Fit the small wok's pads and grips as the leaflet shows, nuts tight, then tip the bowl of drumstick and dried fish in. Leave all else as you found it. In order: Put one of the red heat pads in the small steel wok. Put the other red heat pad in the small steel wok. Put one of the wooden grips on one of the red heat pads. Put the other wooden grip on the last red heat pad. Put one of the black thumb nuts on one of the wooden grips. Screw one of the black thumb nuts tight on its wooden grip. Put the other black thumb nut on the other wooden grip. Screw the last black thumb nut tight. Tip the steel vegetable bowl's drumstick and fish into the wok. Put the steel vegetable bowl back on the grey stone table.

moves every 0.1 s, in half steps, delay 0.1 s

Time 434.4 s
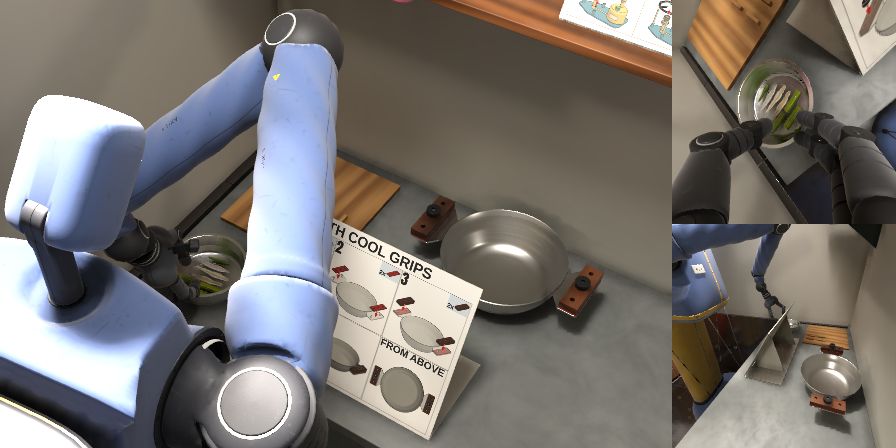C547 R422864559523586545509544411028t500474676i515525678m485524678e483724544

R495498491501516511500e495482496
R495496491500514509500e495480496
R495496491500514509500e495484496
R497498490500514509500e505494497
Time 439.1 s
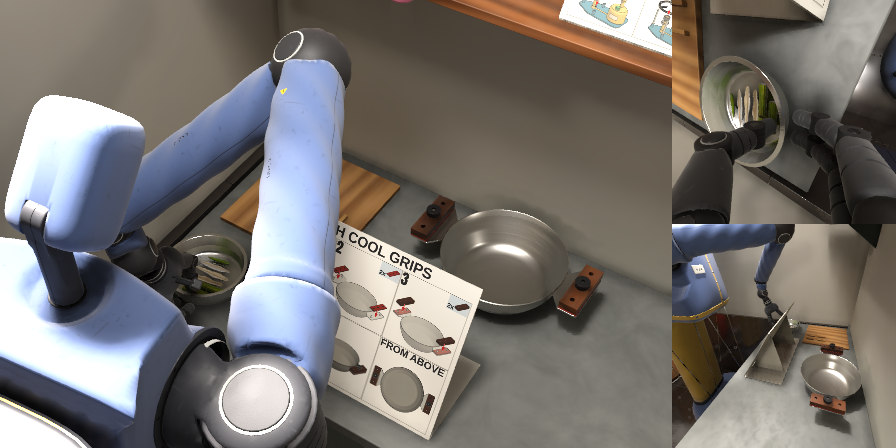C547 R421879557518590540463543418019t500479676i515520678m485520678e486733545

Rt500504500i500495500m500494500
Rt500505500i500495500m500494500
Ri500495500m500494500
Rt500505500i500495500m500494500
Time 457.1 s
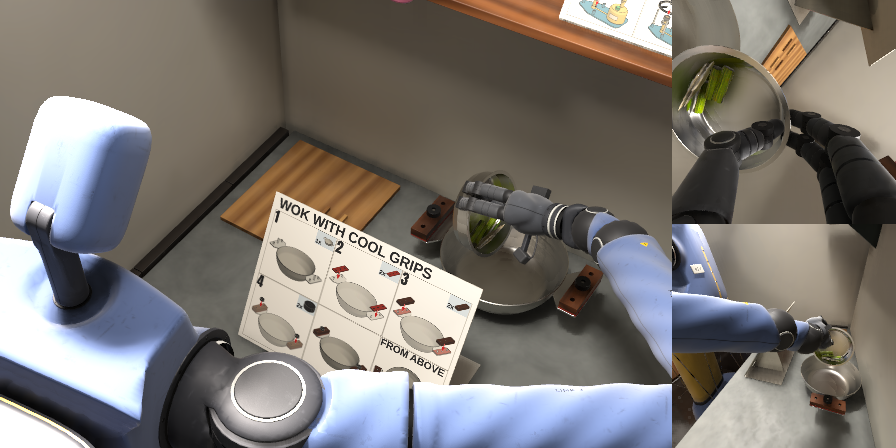C547 R557828569432534565436429471000t500489675i515510678m485507678e614760405

R509498491508500510500
R508498493508500510500
R507500492506500511500
R509500491508500510500
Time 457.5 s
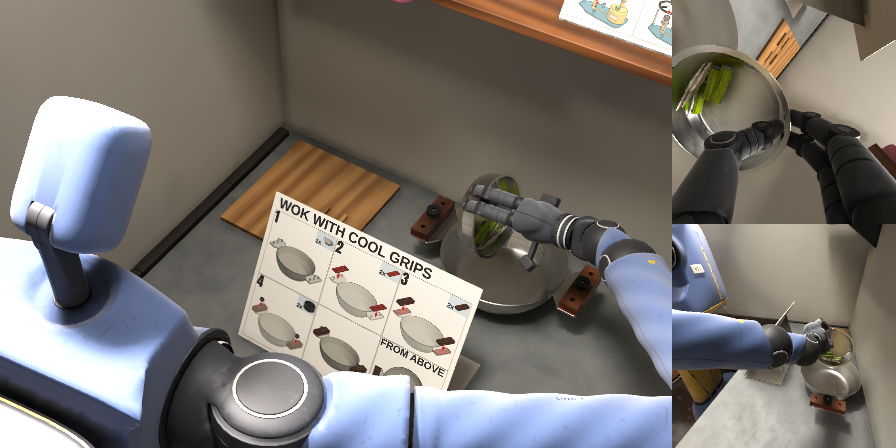C547 R560828567430526566442426467000t500489675i515510678m485506678e614763402

R509500491508500510500
R510498492508500510500
R510500492508500510500
R510500490508500510500
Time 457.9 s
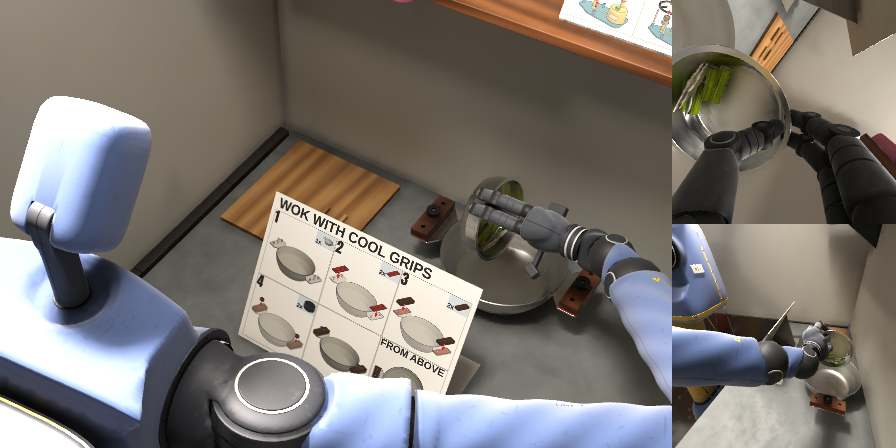C547 R562828566428519567447424464000t500489675i515510678m485506678e613766401

R510500490508500510500
R509500491508500510500
R510500492508502510500
R510502492508502510500e498516505
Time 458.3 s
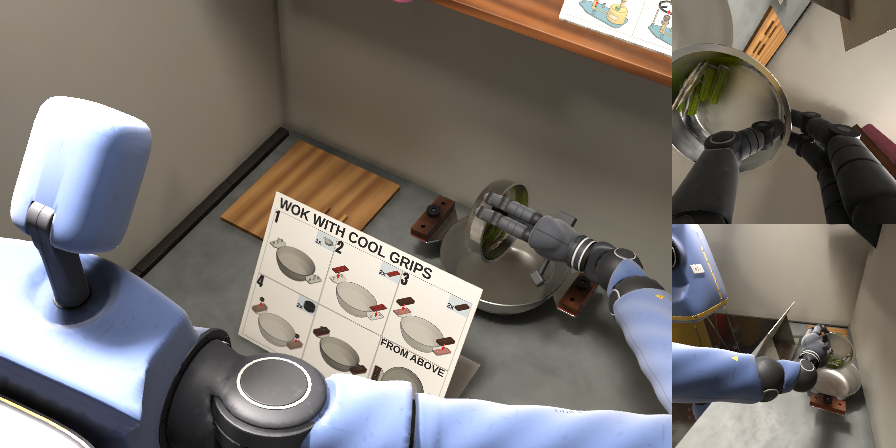C547 R565829564427509568453422460000t500489675i515510678m485507678e613771400

R510500492508500510500e498518505
R509498491508500510500
R509500491508500510500
R510498492508500510500
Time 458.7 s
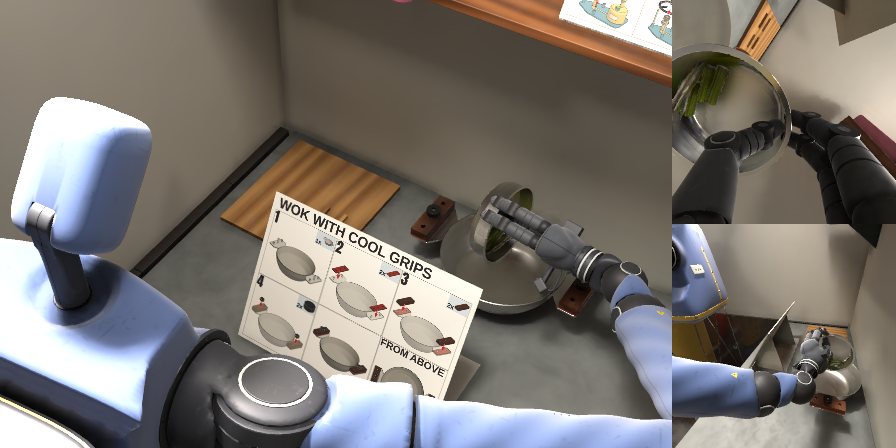C547 R567830562427501568458421456000t500489675i515510678m485506678e612773400

R508498493508500510500
R508498493508500510500
R509498491508500510500t500519491i500481491m500481490
R509498491508500510500
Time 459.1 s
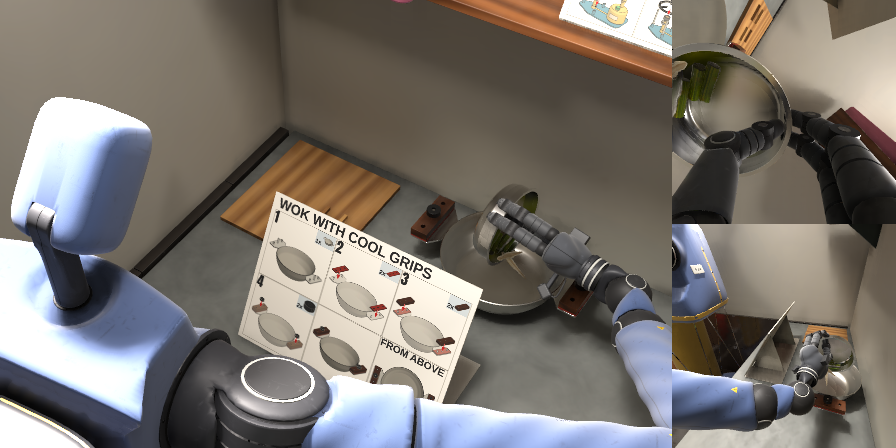C547 R571830561427492568464420452000t500489675i515510678m485507678e611779400

R507498492506500511500
R507498492506500511500
R509498491509500511500
R509500491508500510500
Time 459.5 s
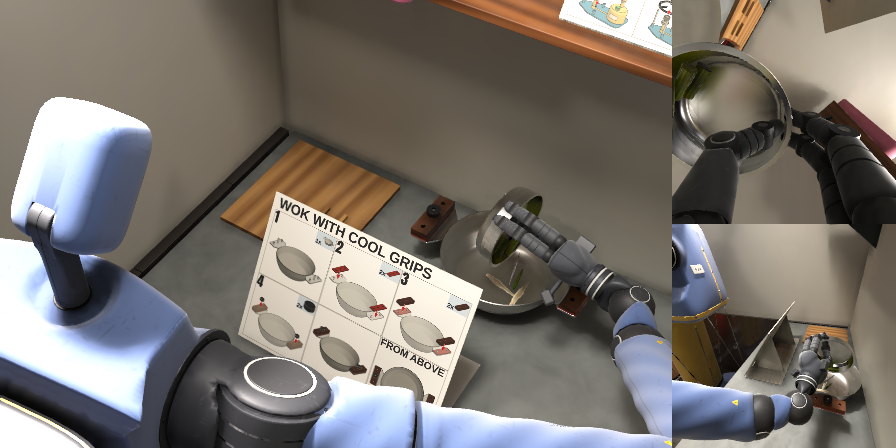C547 R573830559428484567470420449000t500489675i515510678m485507678e610785400

R506498494507500508500
R500496496506500506500
R496496497
hold
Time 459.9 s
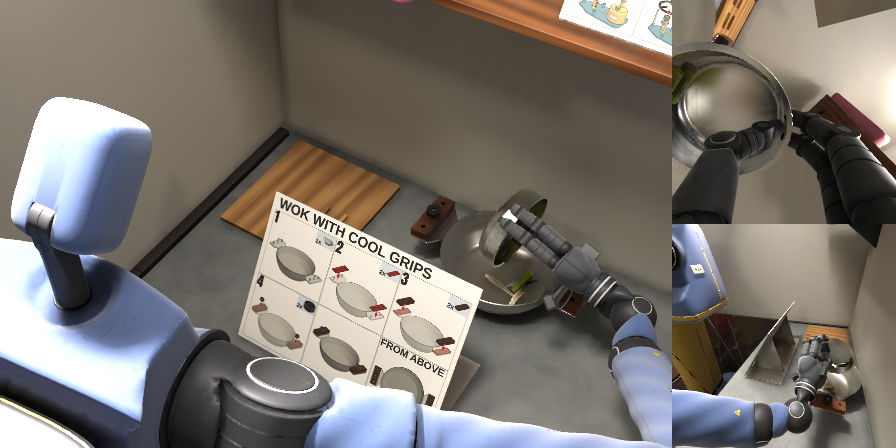C547 R575830557429477567474420445000t500489675i515510678m485507678e609789400

hold
hold
hold
hold
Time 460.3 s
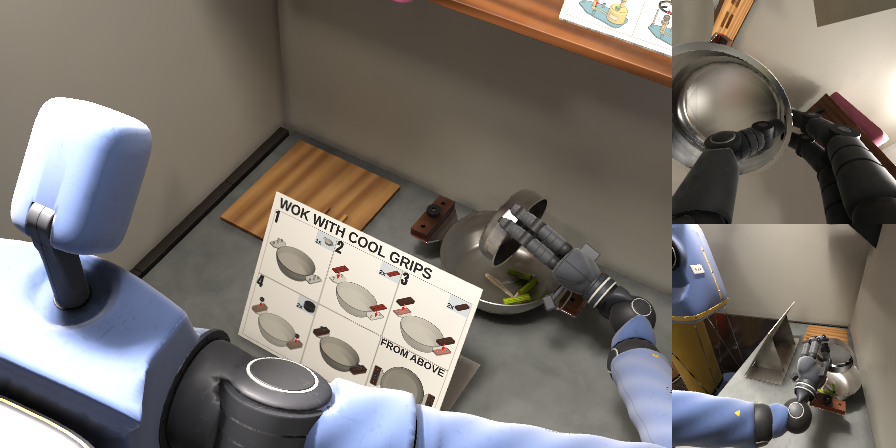C547 R575830557429477567475420445000t500489675i515510678m485507678e609789400

R497496499
Ri500480490
hold
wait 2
R497494499498500496500
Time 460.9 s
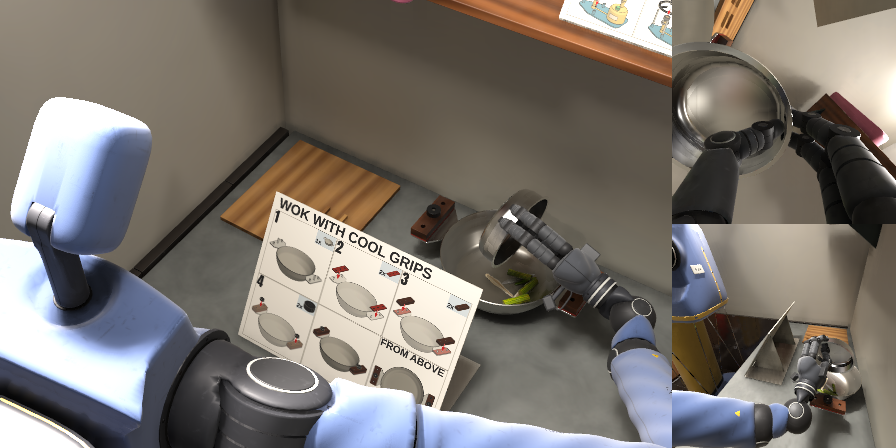C547 R575830557429477567475420445000t500489675i515510678m485507678e609789400

R497492499495502491500
R497488499492502486500
R496486500489500483500
R497484499487500480500
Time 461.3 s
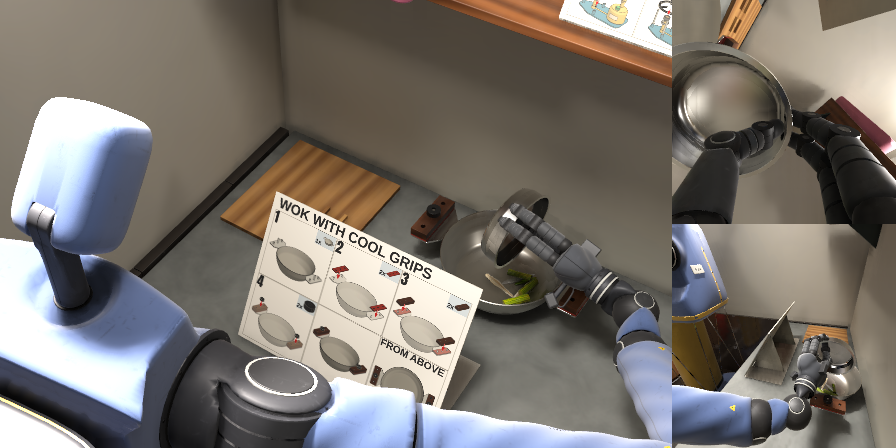C547 R575829558428487568467420450000t500489675i515510678m485507678e611781398

R496484500487502480500
R498486501487502480500
R497486499487500480500
R499486498487500480500
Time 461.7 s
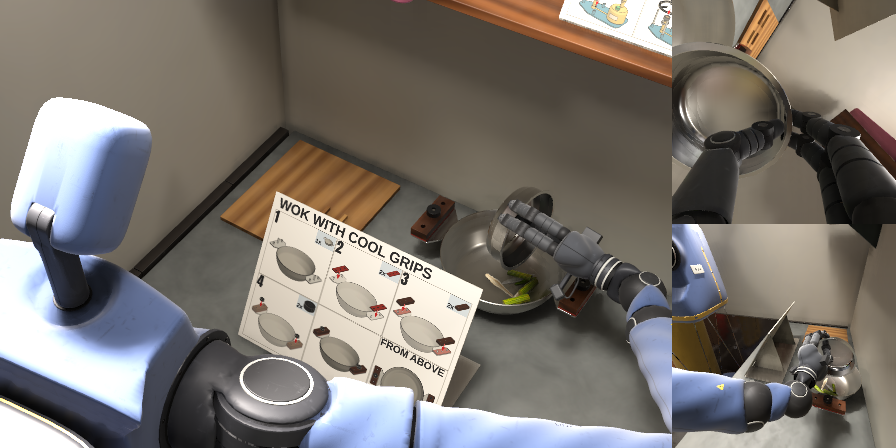C547 R574827558428502570457420457000t500489675i515510678m485507678e612773395

R499488498486502478500e504452495
R496486500486500478500e504460498
R496486502487500480500e503468501
R498490501487500480500
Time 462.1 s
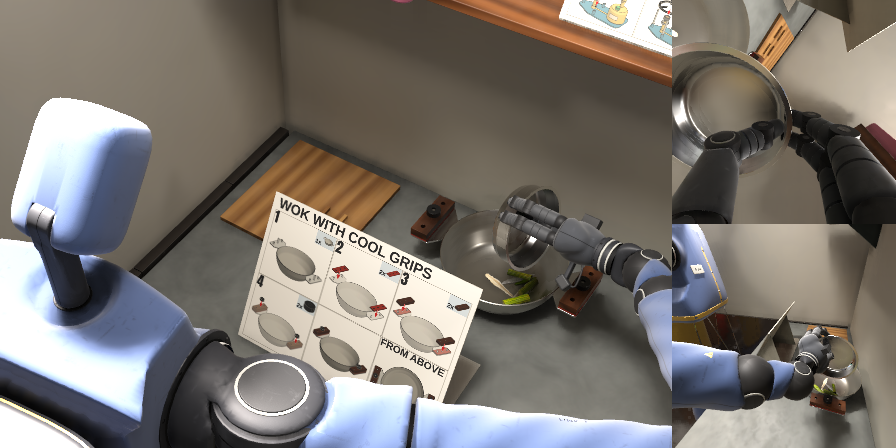C547 R574826558431521569444424467000t500489675i515510678m485507678e613762392

R498490501487500480500
R498490501487500480500
R498490501487500480500
R496490502486500478500
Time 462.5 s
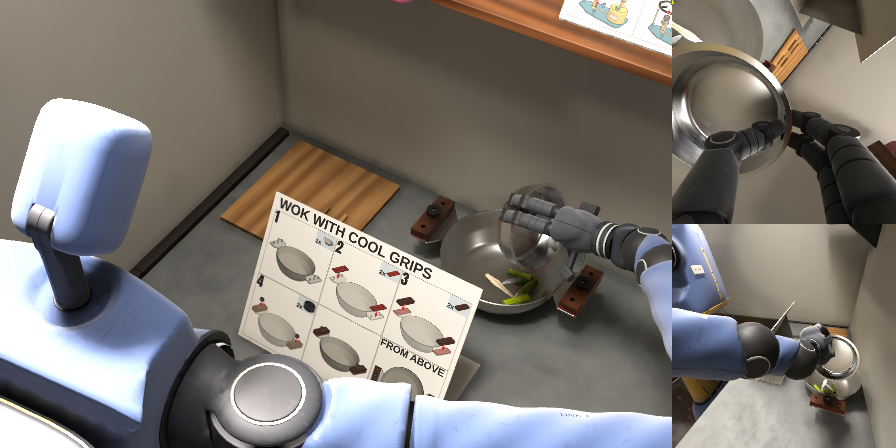C547 R575825558434535567435429473000t500489675i515510678m485507678e613758392

R496492502486498478500
R496492502487498480500
R496494500487500480500
R496496500487500480500
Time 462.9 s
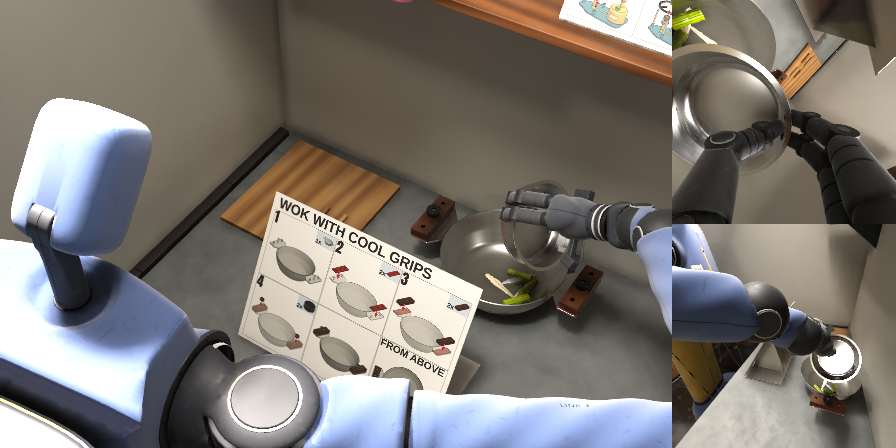C547 R575825559442553562424438480000t500489675i515510678m485507678e614751396

R496496500487500480500
R496498502487500480500
R496500500487500480500e498470533
R494500501487500480500
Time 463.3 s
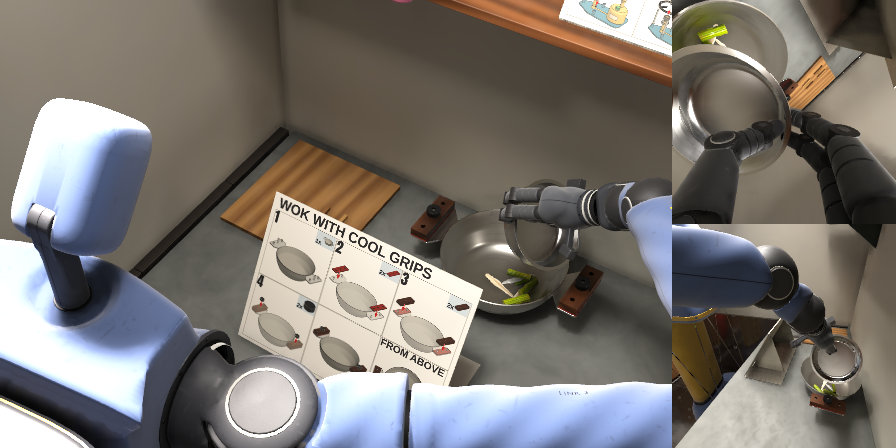C547 R575826559449565557417447485000t500489675i515510678m485507678e614747399

R495498503487500480500
R494500501486500478500
R494500501486500478500
R496502500487500480500
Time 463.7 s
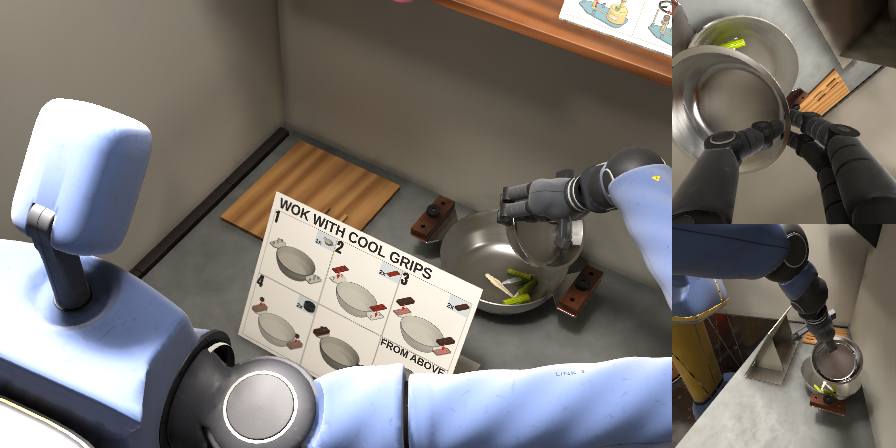C547 R575827559461578548409460491000t500489675i515509678m485507678e613740409

R496500502487500480500
R496502500488500479500
R494502501488500479500
R495502503488500479500
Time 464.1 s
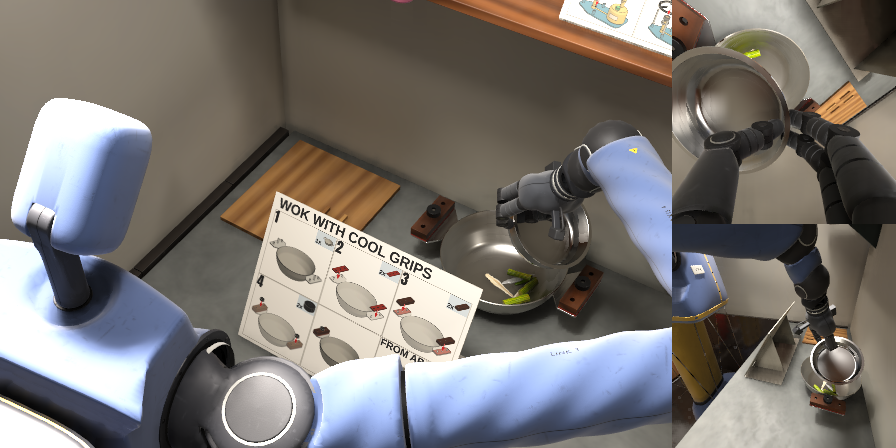C547 R575829559471586542404471494000t500488675i515509678m485507678e613736415

R495502503490502478500
R493502504490502478500e489468550
R495502503487502477500e486466558
R493502504487500477500
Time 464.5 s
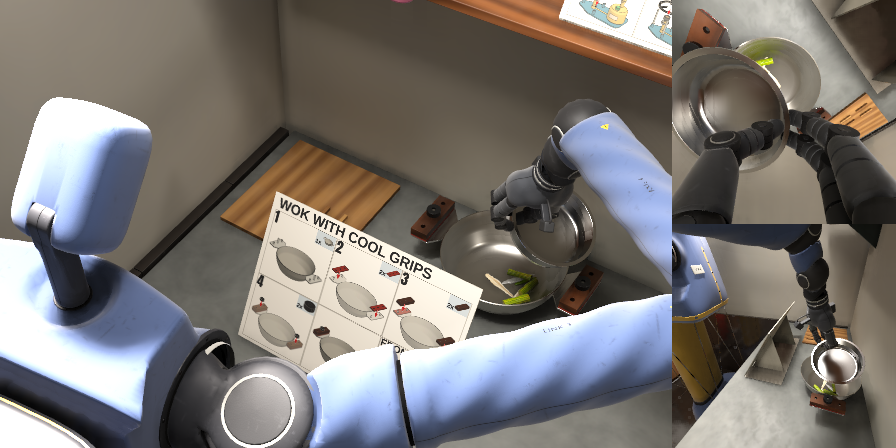C547 R575830560485593535401486496000t500488676i515509678m485507678e611730424

R493504504488500479500
R495504503488502479500
R494504501490502478500
R492504502490502478500
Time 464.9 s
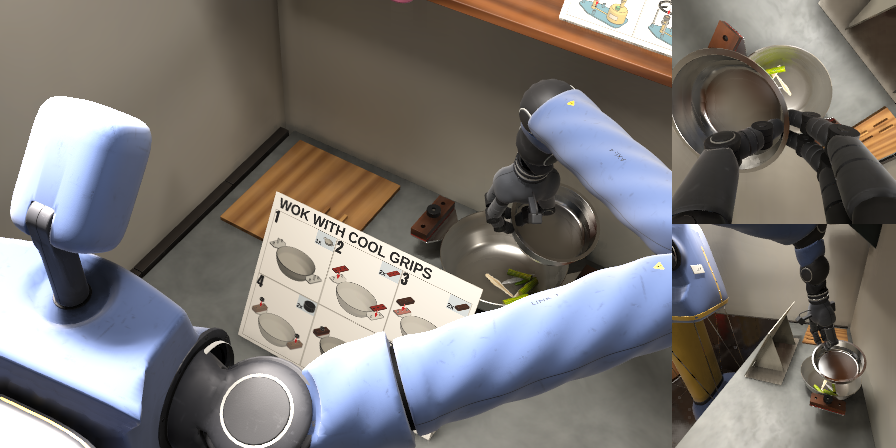C547 R575832561500596527400501497000t500488676i515509678m485507678e608724436

R492504502488502479500
R493504504488502479500e471474568
R495504503487500477500
R493504504487500477500
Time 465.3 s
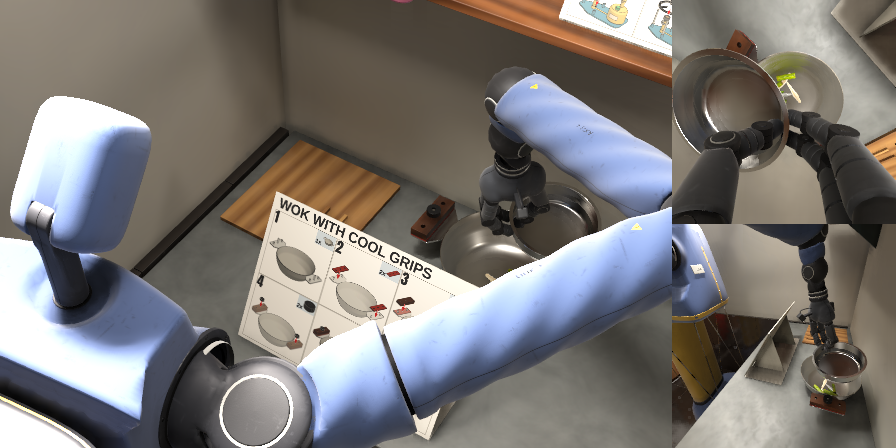C547 R574834561517597518402518497000t500488676i515509677m485507678e601717453

R494504501490502478500
R494504501490502478500
R496504500488502479500
R495504503490500482500e464484559
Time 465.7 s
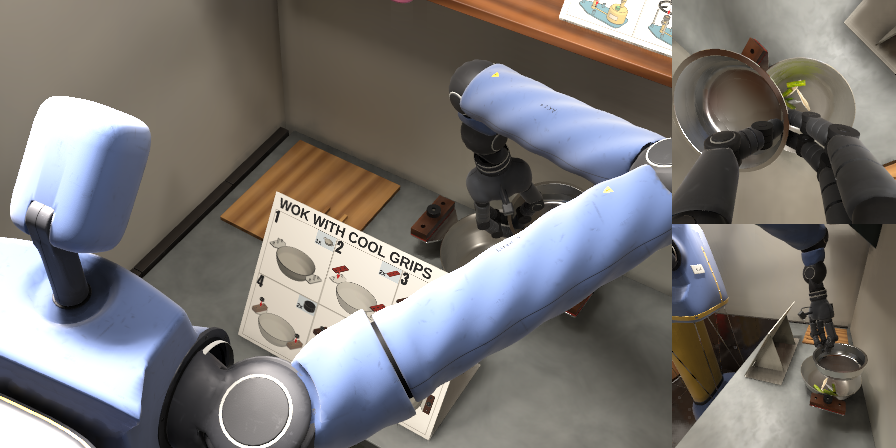C547 R574835562530595511405531496000t500488676i515509677m485507678e596715463

R495502503493500488500e468480545
hold
R496496497500500496500
hold
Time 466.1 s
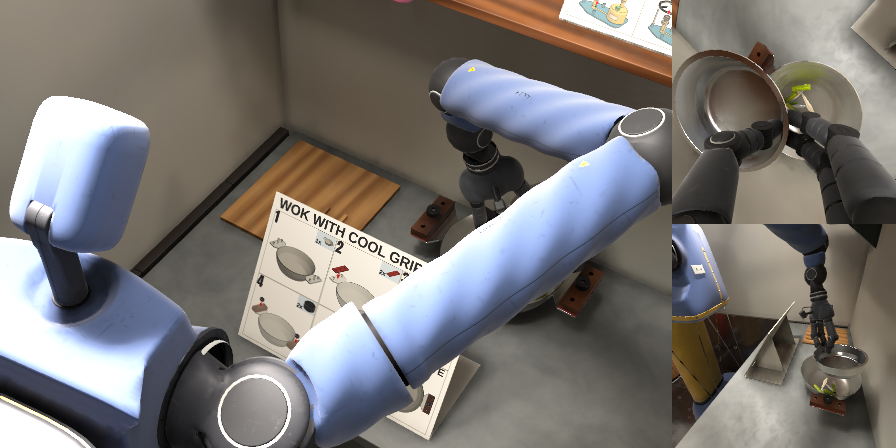C547 R574836562537593507407537495000t500488676i515509677m485507678e590711471

hold
R487498505
R475500512499500498500
R460504518498500496500e476504543
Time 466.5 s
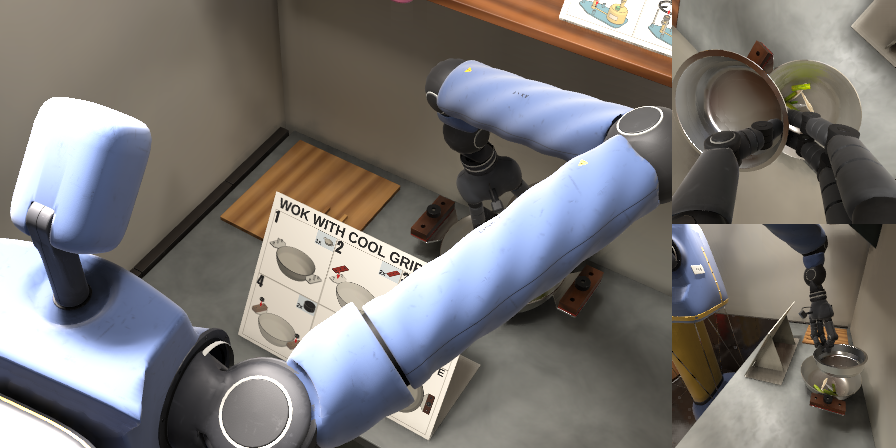C547 R573837563537592507408538495000t500488676i515509677m485507678e590711473

R451506523e461486553
R448504526498500496500e451472557
R448500526e454484553
R450502525499500498500e463500548
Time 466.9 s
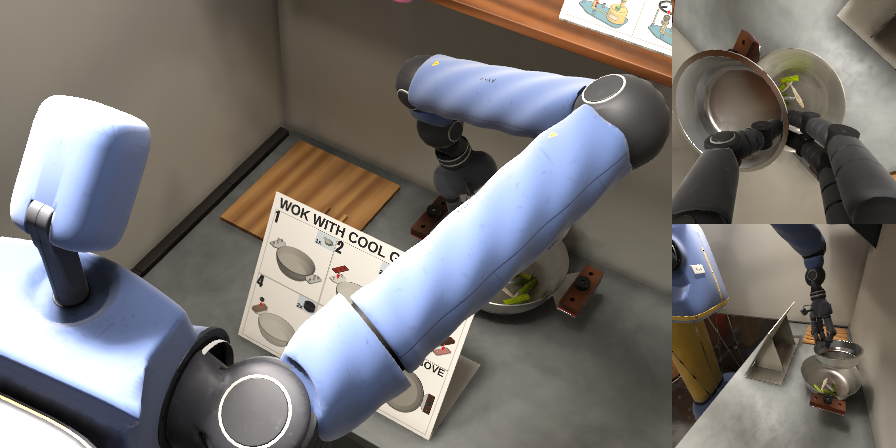C547 R561839569539592505408540494000t500488676i515509677m485507678e579706486

R452504524499500498500e466508546
R450504525498500496500e464508547
R449504524e464512547
R449504524e462508544
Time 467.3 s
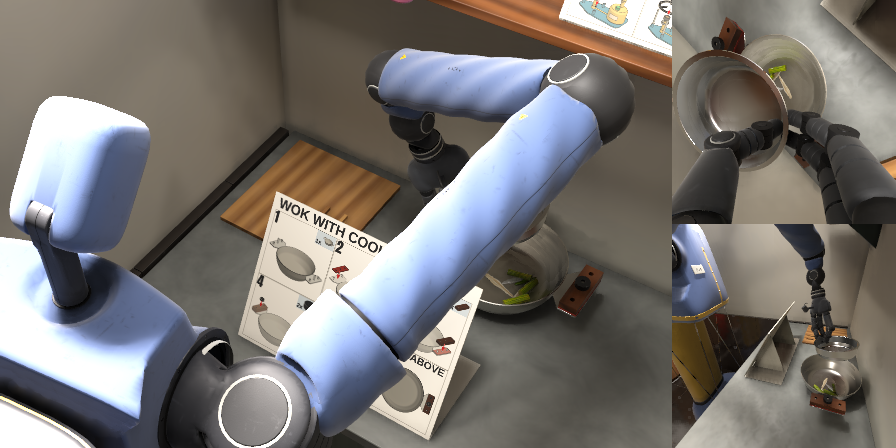C547 R551840575541591504409541494000t500488676i515509677m485507678e571707496

R451506523500500496500e450492546
R451504523e441480546
R449500524e446488543
R449500524499496498500
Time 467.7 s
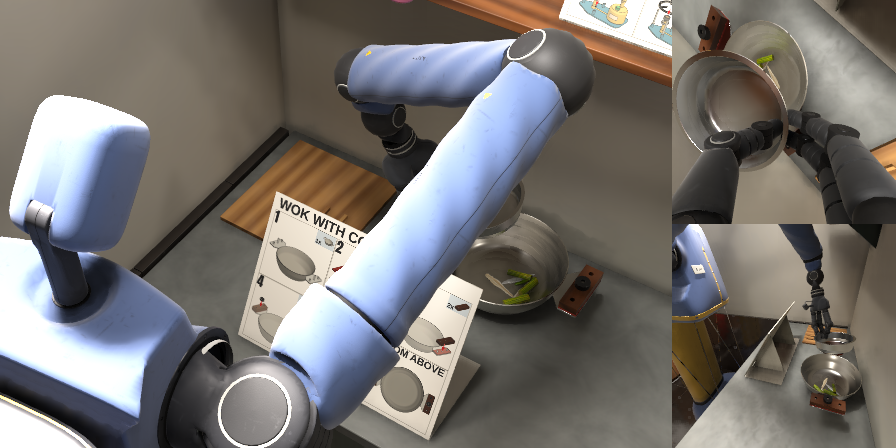C547 R541842580542591504410542494000t500488676i515509677m485507678e559704506

R449502524499492498500
R449500524499488498500
R449498524500484500500
R449496524500484500500e472502520
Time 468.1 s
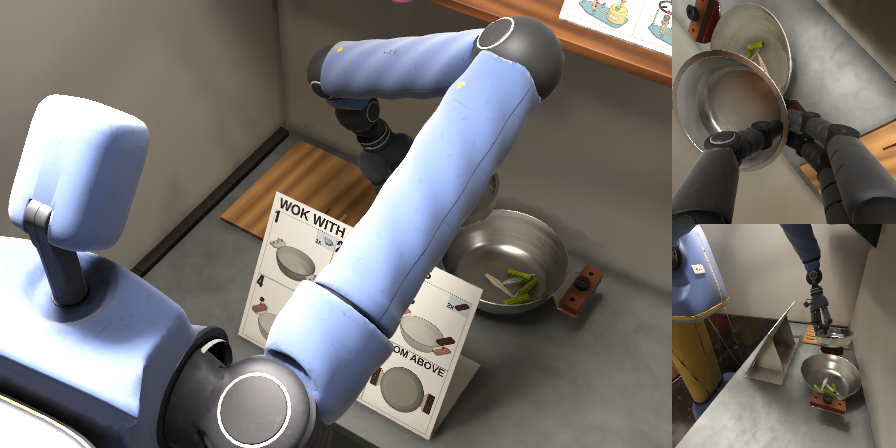C547 R530843586542591507411543486000t500488676i515509677m485507678e553705512

R448496522502486499500e469502522
R446498523502484499500e471506523
R449498524500484500500e473506522
R449500524500484500500e470504521
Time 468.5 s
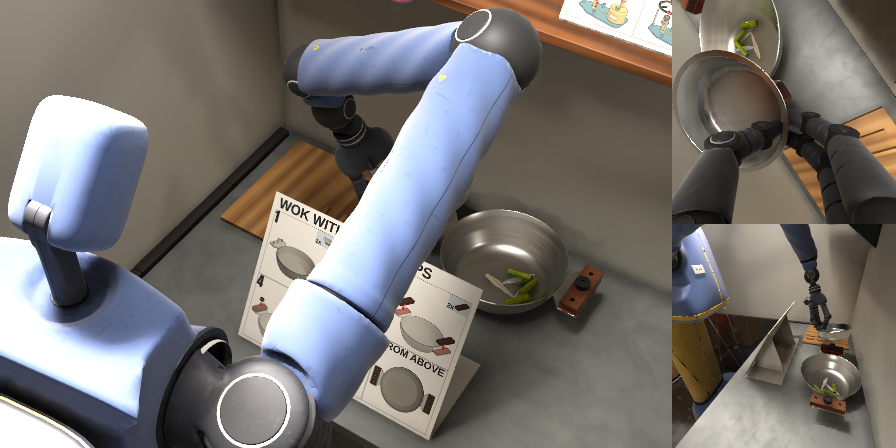C547 R519843591541591512413542475000t500488676i515509677m485507678e546705517

R448500522502486499500
R449498524502486499500
R450498525500486500500i500480489
R450500525500486500500
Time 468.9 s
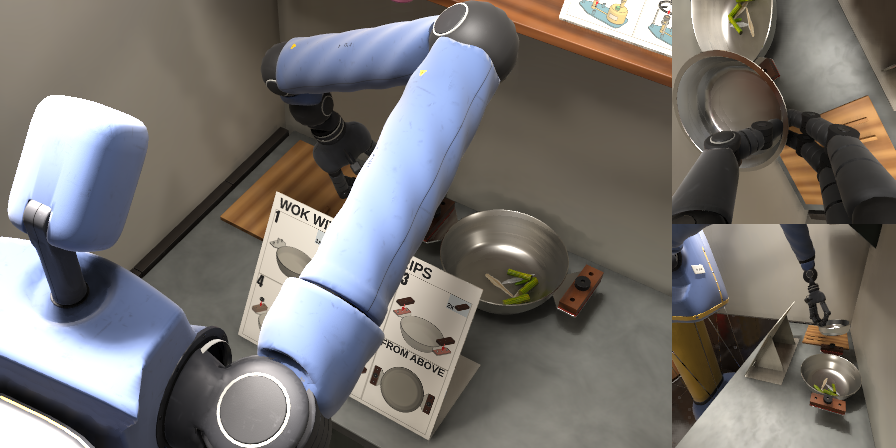C547 R510843596540590516416543467000t500488676i515509677m485507678e540705520

R450502525502488499500
R450502525502488499500e466508521
R450500525500488500500e465506519
R452498524500486500500e468506517
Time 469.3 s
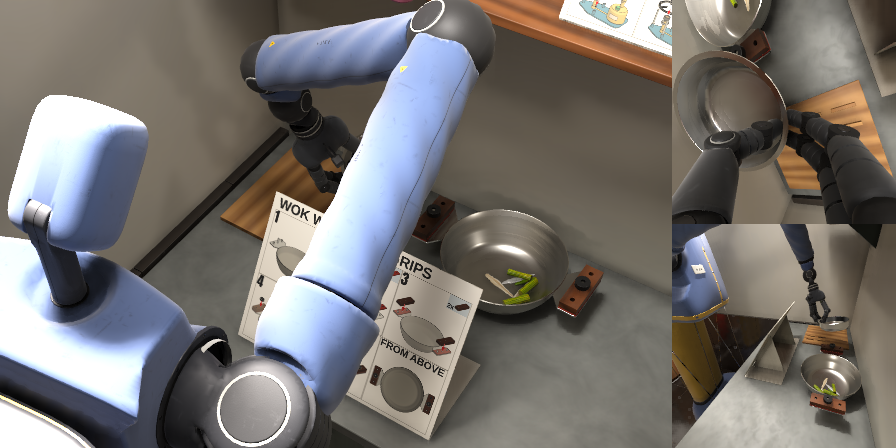C547 R498844603538591519420542458000t500488676i515509677m485507678e531706526

R452498524502486499500e473512517
R453498526502488499500e478524519
R453500526502488499500e480526518
R451498527502488499500
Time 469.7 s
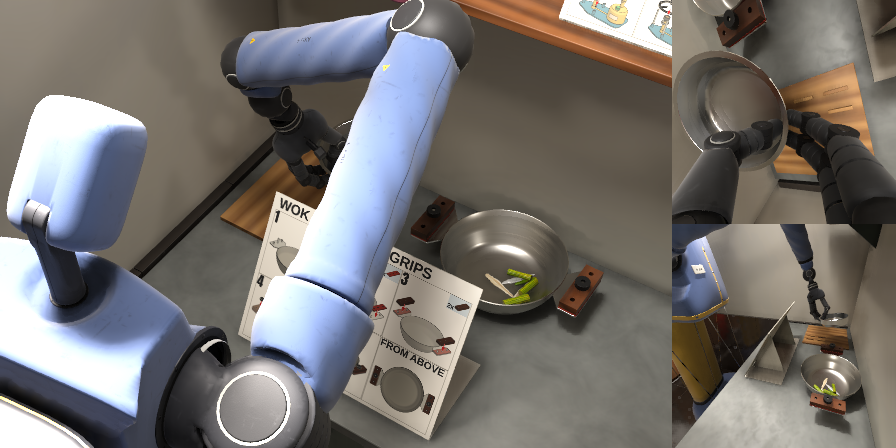C547 R489845609536591523423542452000t500488676i515509677m485507678e527709528

R447500525500488500500
R446500523500488500500
R451500523502486499500
R450502516502486499500
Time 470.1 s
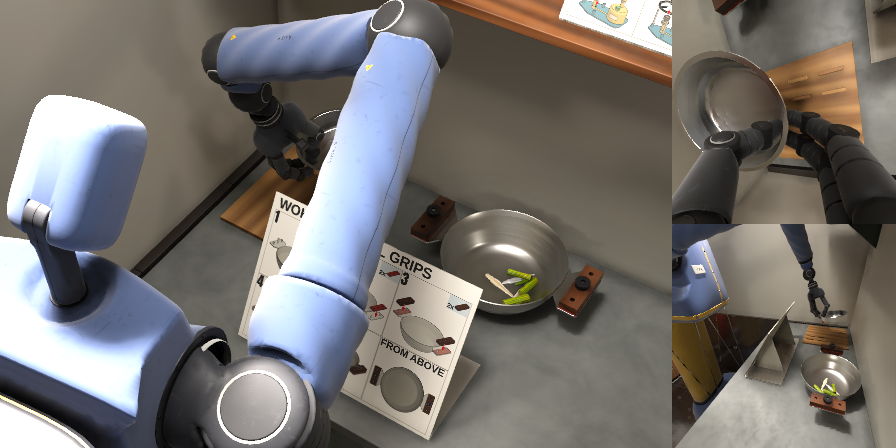C547 R478845615533591526428542445000t500488676i515509677m485507678e520711532

R452506508503486501500e475508512
R452508499503484501500
R450508493502482499500
R449508487500480500500
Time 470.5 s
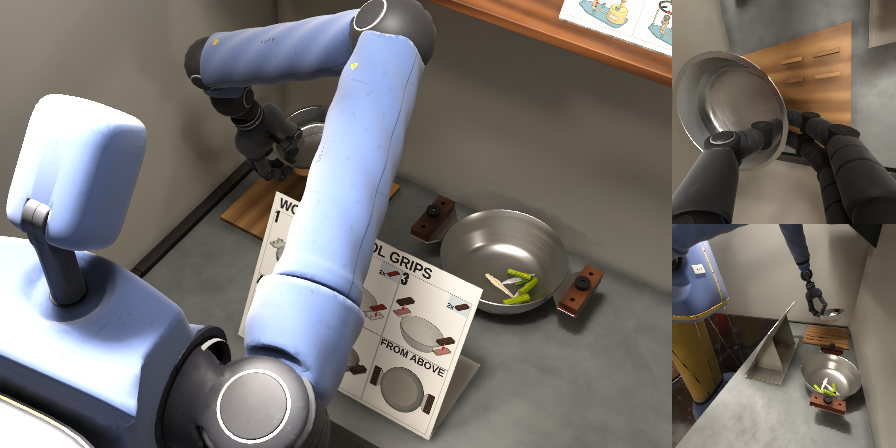C547 R468848616530591530435543437000t500488676i515508677m485507678e515712534

R448510481500480500500
R451510477502482499500
R454510475500482500500
R457510471498486501500e490502503
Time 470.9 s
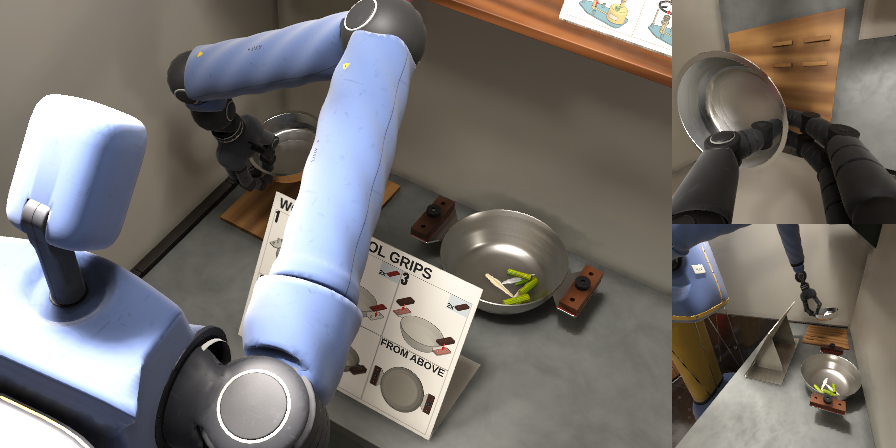C547 R456851612525591534446542427000t500488676i515508677m485507678e511713536

R459510468499490503500e489504504
R463510461498492501500
R467510457496494502500
R469510453495496503500
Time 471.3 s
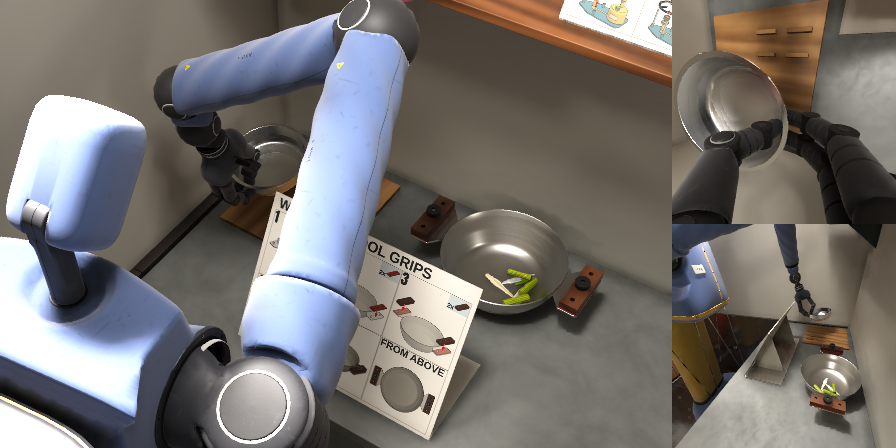C547 R448853605522591534450541423000t500488676i515508677m485507678e509713536

R471510452495498503500
R472510454496496502500
R471510452496496502500e493506504
R470510455496496502500e491506505
